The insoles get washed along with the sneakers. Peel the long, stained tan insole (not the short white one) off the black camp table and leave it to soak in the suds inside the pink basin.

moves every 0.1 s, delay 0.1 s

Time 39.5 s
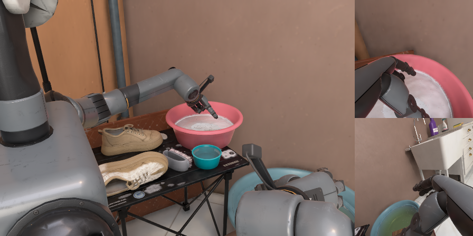C524 R549589374498553585599491508096t517487622i529606623m506607625r482607621e506614258 L527629555560579516535493406060t517505624i528402625m506456575r487460567e433593475

L489463484
L489467485
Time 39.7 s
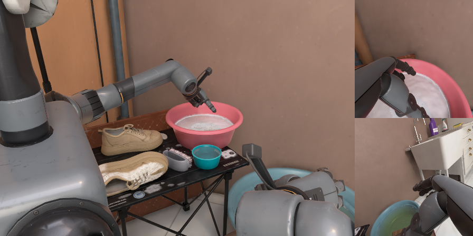C524 R549589374498553585599491508096t517487622i529606623m506607625r482607621e506614258 L524621552560579516535493406061t517506624i528401625m506456575r487460567e428590476

L491473488
L494482492
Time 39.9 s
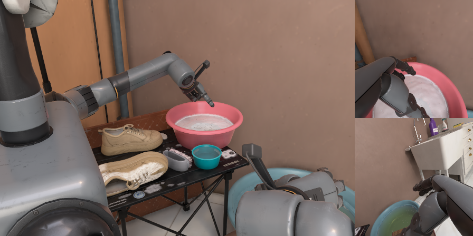C524 R549589374498553585599491508096t517487622i529606623m506607625r482607621e506614258 L522614548560579516535493406061t517506624i528401625m506456575r487460567e424587476

L498492496
hold
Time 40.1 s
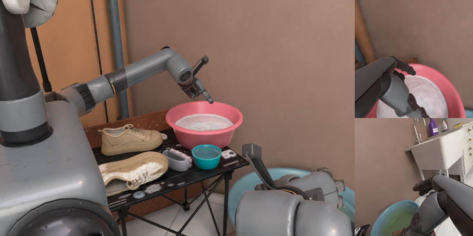C524 R549589374498553585599491508096t517487622i529606623m506607625r482607621e506614258 L521611547560579516535493406061t517506624i528401625m506456575r487460567e422585477

hold
hold
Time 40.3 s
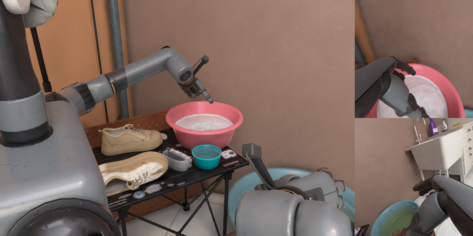C524 R549589374498553585599491508096t517487622i529606623m506607625r482607621e506614258 L521611547560579516534492406061t517506624i528401625m506456575r487460567e421585477

hold
hold
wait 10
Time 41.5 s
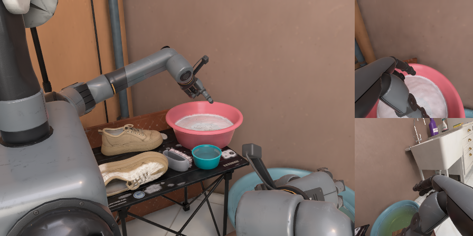C524 R549589374498553585599491508096t517487622i529606623m506607625r482607621e506614258 L521611547560579515534492406061t517506624i528401625m506456575r487460567e422585477

hold
hold
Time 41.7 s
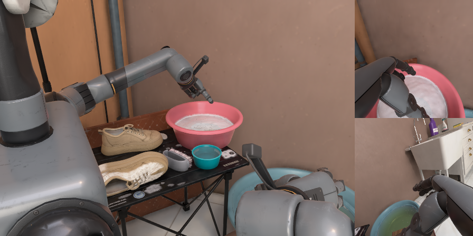C524 R549589374498553585599491508096t517487622i529606623m506607625r482607621e506614258 L521611547560579515534492406061t517506624i528401625m506456575r487460567e422585477

done
